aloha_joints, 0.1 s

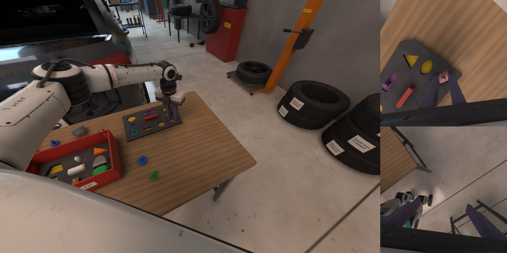R joints -7 114 33 110 -58 104 -148, 336 -380 333, 0 0 -100, 0 -100 0, 128. L joints 85 32 -100 64 92 -77 29, 581 254 27, 0 0 -100, -4 -100 0, 25. Torso joints 376. Base. Head 17 49. Camera 144 23 521, 62 19 -76, 30 -96 0
[1.484, 0.563, -1.744, 1.111, 1.602, -1.339, 0.512, 0.20, -0.124, 1.984, 0.579, 1.921, -1.019, 1.807, -2.577, 1.00, 0.376, 0.000, 0.000, 0.000, 0.300, 0.860]

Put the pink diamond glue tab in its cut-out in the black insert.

[1.484, 0.563, -1.744, 1.111, 1.602, -1.339, 0.512, 0.20, -0.124, 1.984, 0.579, 1.921, -1.019, 1.807, -2.577, 1.00, 0.376, 0.000, 0.000, 0.000, 0.298, 0.860]
